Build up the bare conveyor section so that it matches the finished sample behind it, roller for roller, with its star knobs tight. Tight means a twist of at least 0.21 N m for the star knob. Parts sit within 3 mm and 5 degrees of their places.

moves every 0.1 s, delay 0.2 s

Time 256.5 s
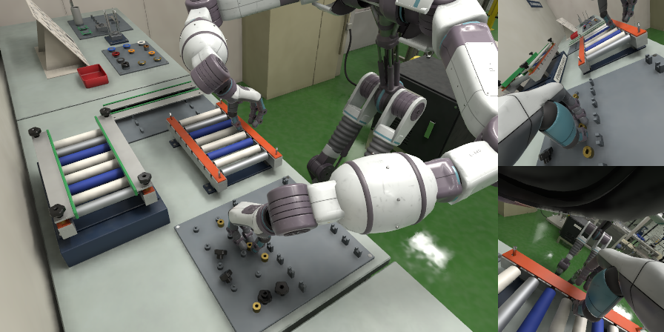C541 R496662486504600504584494554033t522531653i534584655m509584655e456602574 L501677374500600500579499438005t521456653i534431654m508431654e625607381

R468486522500517500500 L500458501
R463495524500519500500t500498500 L497450504
R462501525501520500500e501496542 L491456516e495484497
R462500524501520500500e503494540 L484466528e489487498
R463500524500519500500e504495539 L478482540e483495500
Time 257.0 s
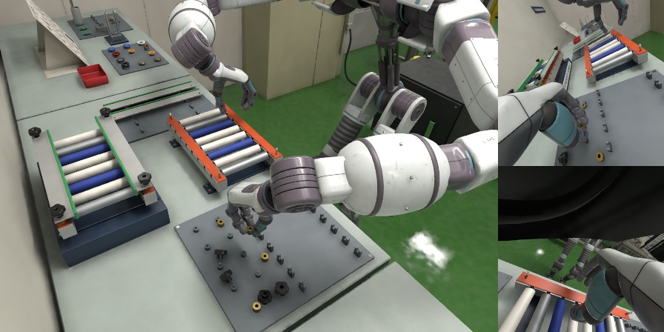C541 R484651494504600502594495534052t521522654i534594655m509595655e454595588 L501659375500600499579500438005t521456653i534431654m508431654e627601379

R463500524500519500500e505496538 L475493546e479501502
R463501524500519501500e506497536 L474500548e477504503
R462500524500520501500e507496534 L473499548e475504504
R463501524500520501500e507496533 L473501548500499500500e474504505
R463500524500520500500e508496531 L473500548t500483495e472504505
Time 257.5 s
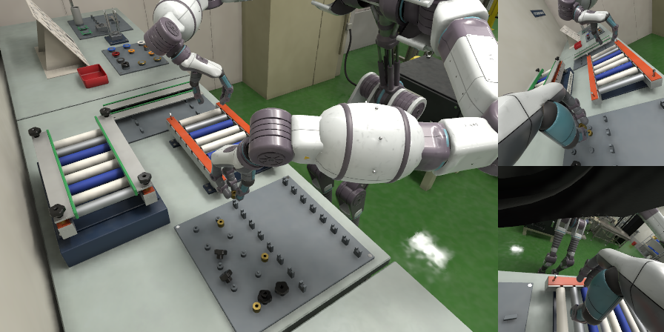C541 R464651506504600501600496500052t521522653i534594655m509595655e456593608 L490650394500600500579500438005t521456653i534431654m508431654e618598379

R463499524500519500500e508496529 L473499548e471504506
R463500525500519501500e509496527 L474500549e470504508
R464500525500519501500e509496526 L474500549e469503509
R463500524500520501500e509496524 L474499548500499501500e468503510
R464501524500520501500e508497522 L474501548e466504512
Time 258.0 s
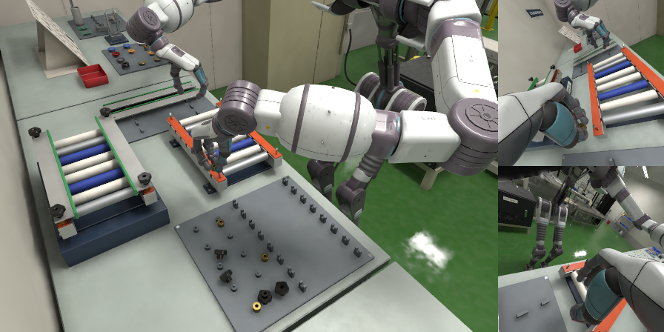C541 R445651518504600500594496465052t521522653i534594655m509595655e459591623 L475650419501600500579499439005t521456653i534431654m508430654e602600382

R463500524500520501500e508496521 L473500548e465502513
R463500524500519501500 L473499548e464501515
R463501524500519501500 L474500548e464502517
R464503524500520501500 L474499548e464502519
R466509523500519501500 L474500548e463502520
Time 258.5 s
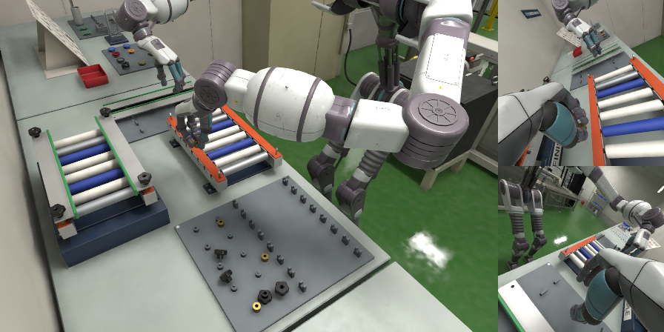C541 R425651530504600500576497435052t521522653i534594655m509595655e463589634 L461650444501600500580499440005t521456653i534431654m508430654e584601389

R474522517500514501500 L473500548500499501500e463502522
R484534510500508501500 L473500548e463501524
R494536503500503501500 L473499548e464500526
R498531501 L474500547e465500527
R501521499 L477500544e468500527
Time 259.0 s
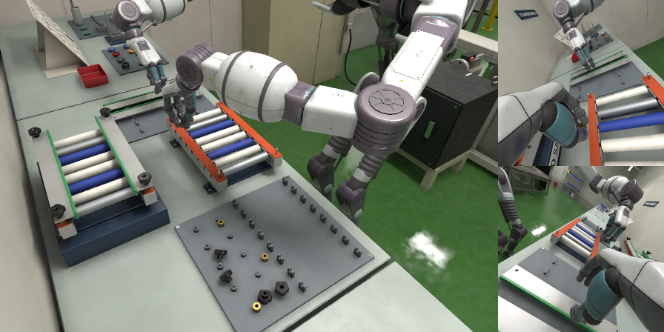C541 R410660539503600499555497416052t521522653i534594655m509595655e466591639 L446650469501600500580500440005t521456653i534431654m508430654e564602399

R501513500 L480500539e472500525
R500506500 L483501531500499501500e478500521
L487504524e484502517
L492506514e491503510
L497507506
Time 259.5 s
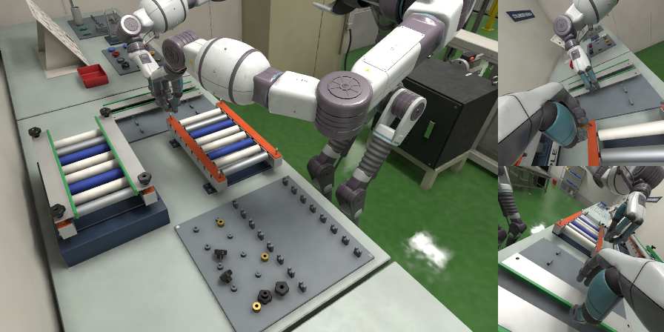C541 R410670540503600499554498416052t521522653i534594655m509595655e466594638 L434650490501600500580499441005t521456653i534431654m508430654e548601413

L500506501
L500502500
hold
hold
hold
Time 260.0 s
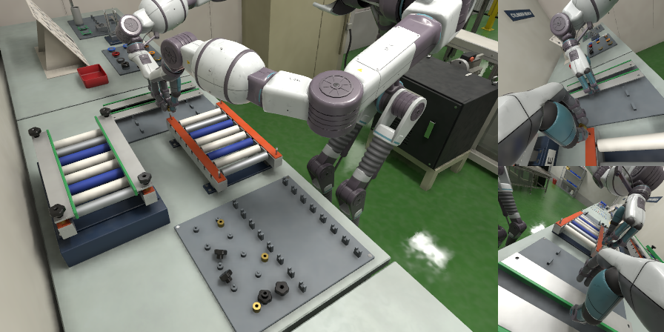C541 R410670539502600499554498416052t521522653i534594655m509595655e466594638 L432653493500600500581500441005t521456653i534431654m508430654e545603415

hold
L500502499501500500500
L500504498501500501500
L500505498
L500505499
L500506500
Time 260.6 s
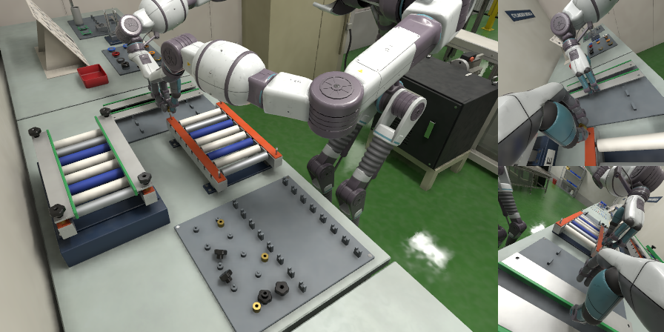C541 R410670539502600499554498416052t521522653i534594655m509595655e466594638 L432654493500600501581501441005t521456653i534431654m508430654e546604415

L500507500t500484494i498509496m500508496
L500509500
L500511500
L500512500
L500510500
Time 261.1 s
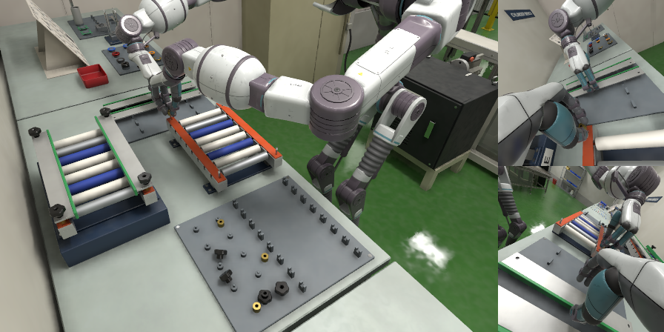C541 R410670539502600499554498416052t521522653i534594655m509595655e466594638 L432657493499600501581501441005t520456653i533431654m508430654e546606415

L500506500
hold
hold
Lt500487496i499506498m500506497
L500501500t500496499i500502499m500502499
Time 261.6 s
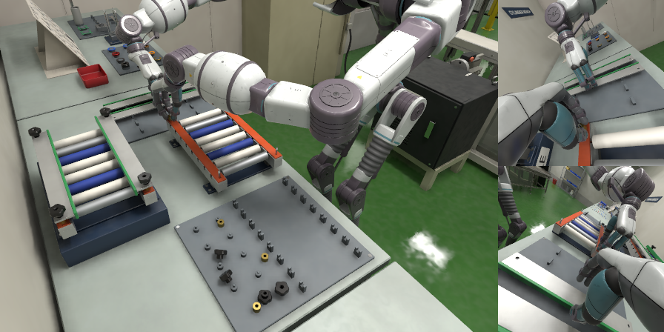C541 R410670539502600499554498416052t521522653i534594655m509595655e466594638 L432661493499600501581501441005t520456653i533431654m508430654e547608416

Lt500501500i500499500m499500500
Lm500499500
L500500500t500501500i499499500
Lt500501500m500499500
Lt500503500i500497500m500497500
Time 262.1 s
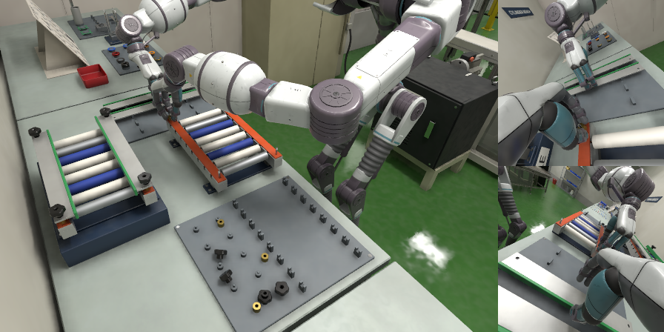C541 R410670539502600499554498416052t521522653i534594655m509595655e466594638 L431661493499600501581501441009t520458653i534429654m508429655e547608416

Lt500506500i500493500m500492500
Lt501507500i500492500
Lt501504500i500495500m501496500
Lt501500500
hold
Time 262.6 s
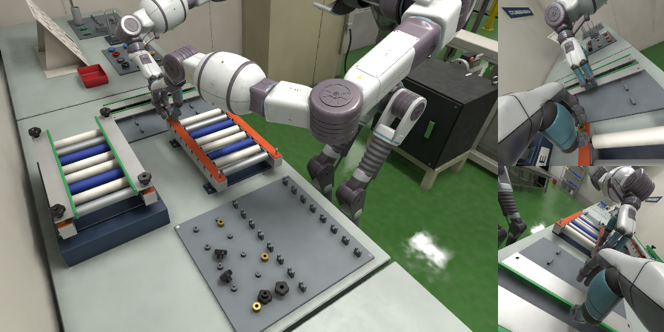C541 R410670539502600499554498416052t521522653i534594655m509595655e466594638 L432661493499600501581501441023t521464653i533422654m508421655e547608416

Lt500498500
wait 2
L500484500
L502470497e500483494
L508469482500499500500e509482484
L516482465500498500500e521489475
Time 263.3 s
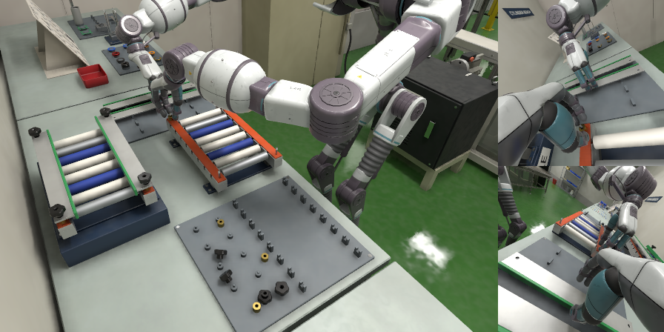C541 R410670539502600499554498416052t521522653i534594655m509595655e466594638 L432657493499600501581501441021t521463653i533421654m509421655e547607416

L521493453500497500500t500501500e531497470
L521496448500496500500e535498470
L522500447500496499500e536499472
L523501449500497499500e536499474
R500501501 L522500450500497499500e536498476
